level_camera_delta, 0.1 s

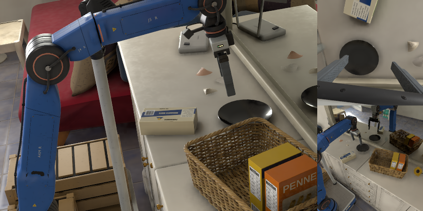R 125 752 1475, 14 99 1, -4 0 100, 128. Camera 1718, -6 48 87, 99 12 0

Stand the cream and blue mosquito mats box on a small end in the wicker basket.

R485503493500455497500
